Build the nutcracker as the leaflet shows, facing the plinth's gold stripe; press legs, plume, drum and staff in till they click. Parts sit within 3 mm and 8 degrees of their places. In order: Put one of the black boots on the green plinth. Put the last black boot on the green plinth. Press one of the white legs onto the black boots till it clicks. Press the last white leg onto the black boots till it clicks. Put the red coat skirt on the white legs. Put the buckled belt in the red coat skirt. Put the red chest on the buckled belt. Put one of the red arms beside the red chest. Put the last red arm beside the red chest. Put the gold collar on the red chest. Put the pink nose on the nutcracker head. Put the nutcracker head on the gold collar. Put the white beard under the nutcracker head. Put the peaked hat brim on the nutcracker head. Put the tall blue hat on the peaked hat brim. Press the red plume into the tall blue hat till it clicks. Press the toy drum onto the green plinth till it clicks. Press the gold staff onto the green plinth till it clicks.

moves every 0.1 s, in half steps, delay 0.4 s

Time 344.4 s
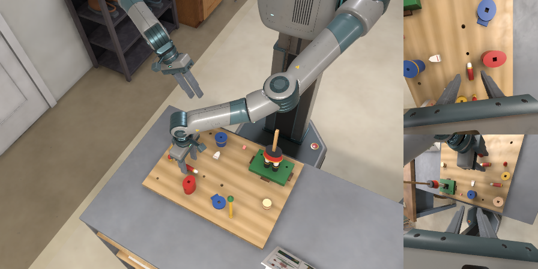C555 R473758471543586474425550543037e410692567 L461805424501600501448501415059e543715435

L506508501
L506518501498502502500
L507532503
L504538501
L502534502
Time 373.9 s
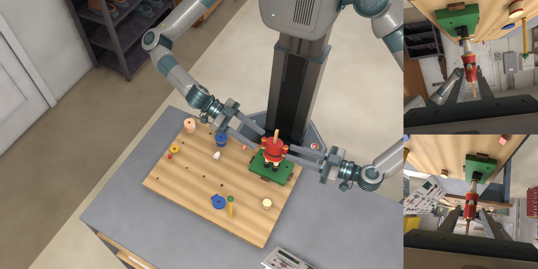C555 R526771427578542455549503587060e433742532 L552771414413511547452496412033e676744435

R371562531503470562500 L536498469419524502500
R367562531505468564500 L536500471419530500500
R365558534507468564500 L538500470423534499500
R364558536509466561500 L538498470425538499500e501462478
R362556536513464559500 L540496468427542498500
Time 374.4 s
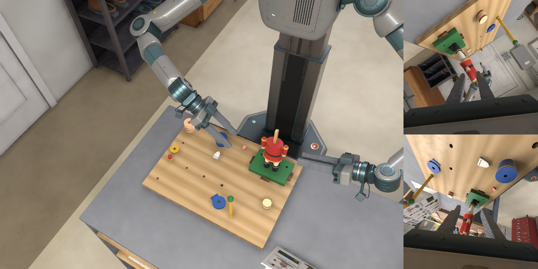C555 R501781434563569464531520593060e424729536 L561771406417533546444455431033e681736432

R360556537516460556500 L538494468429546496500
R365554534518460554500 L536496469433548496500
R377550532519462550500 L534496471439548495500
R401538527516470542500 L527496478451542495500
R428526521513478531500 L520496485465530495500
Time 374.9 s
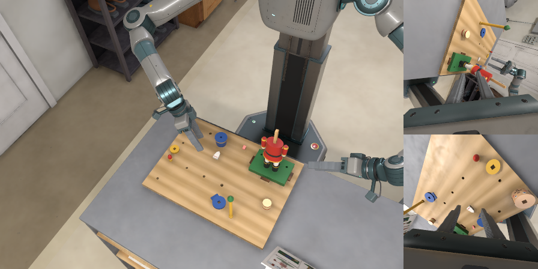C555 R471795441531593482494521598060e420719534 L570771399430560539432428487033e683727428

R456514515509486519500 L511498492481518497500
L506498499
hold
hold
R500510500
